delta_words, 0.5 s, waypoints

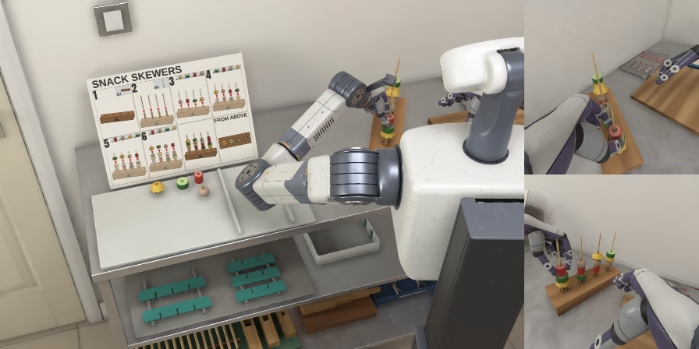R 497 1108 1365, -48 88 -2, -30 -14 94, 96, tips 15 -12 123, 21 106 124, 4 106 125, -13 107 122, -28 104 102. L 327 1126 1382, 49 86 -10, -21 1 -98, 8, tips 15 -31 124, 15 -64 125, 7 -44 64, -10 -42 58, -22 -41 52. Base. Camera 1261, -1 69 72, 100 1 0

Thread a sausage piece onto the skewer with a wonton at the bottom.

R right 0 L right 0 open 12t500509500i500493500m500501506r500501504l500500503 B500500500
